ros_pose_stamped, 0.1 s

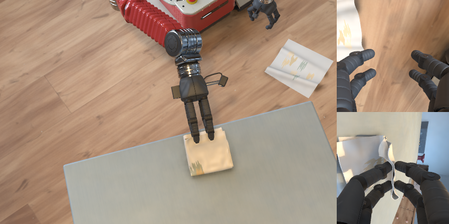R 930 -562 872, 84 -38 -39, 35 -16 92, 0, tips 19 -5 148, 18 11 148, -18 9 148, -18 -7 148. L 429 130 172, 0 0 -100, -95 -31 0, 57, tips 18 36 147, 18 -37 147, -18 -37 146, -18 37 146. Camera 1357 -884 2164, -37 20 -91, 58 81 -6
right_pose: {position: {x: 0.9297, y: -0.5619, z: 0.8715}, orientation: {x: 0.700, y: 0.452, z: 0.300, w: 0.464}}
right_gripper: {position: 0.0000}
right_thumb: {thumb_x: 0.0187, thumb_y: -0.0053, thumb_z: 0.1483}
right_index: {index_x: 0.0184, index_y: 0.0105, index_z: 0.1482}
right_middle: {middle_x: -0.0184, middle_y: 0.0091, middle_z: 0.1479}
right_ring: {ring_x: -0.0184, ring_y: -0.0067, ring_z: 0.1480}
left_pose: {position: {x: 0.4292, y: 0.1299, z: 0.1718}, orientation: {x: 0.810, y: -0.586, z: -0.001, w: 0.001}}
left_gripper: {position: 0.0567}
left_thumb: {thumb_x: 0.0184, thumb_y: 0.0361, thumb_z: 0.1465}
left_index: {index_x: 0.0184, index_y: -0.0366, index_z: 0.1468}
left_middle: {middle_x: -0.0184, middle_y: -0.0368, middle_z: 0.1464}
left_ring: {ring_x: -0.0184, ring_y: 0.0367, ring_z: 0.1463}

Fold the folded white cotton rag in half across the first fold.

right_pose: {position: {x: 0.9180, y: -0.5571, z: 0.8622}, orientation: {x: 0.719, y: 0.461, z: 0.280, w: 0.439}}
right_thumb: {thumb_x: 0.0187, thumb_y: 0.0092, thumb_z: 0.1412}
right_index: {index_x: 0.0184, index_y: -0.0084, index_z: 0.1393}
right_middle: {middle_x: -0.0184, middle_y: -0.0082, middle_z: 0.1395}
right_ring: {ring_x: -0.0184, ring_y: 0.0104, ring_z: 0.1394}
left_gripper: {position: 0.0571}
left_thumb: {thumb_x: 0.0184, thumb_y: 0.0369, thumb_z: 0.1459}
left_index: {index_x: 0.0184, index_y: -0.0367, index_z: 0.1467}
left_middle: {middle_x: -0.0184, middle_y: -0.0362, middle_z: 0.1466}
left_ring: {ring_x: -0.0184, ring_y: 0.0361, ring_z: 0.1467}
